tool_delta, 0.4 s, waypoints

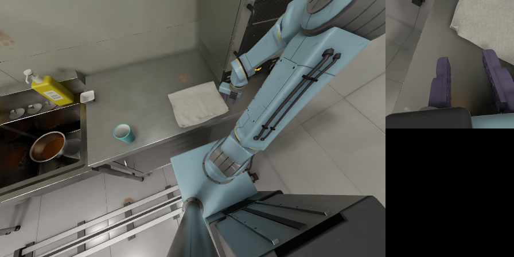R 208 536 425, 7 100 -5, -87 8 48, 34. Camera 607, 0 90 45, 100 0 0

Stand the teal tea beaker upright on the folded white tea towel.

R514515494499500499500
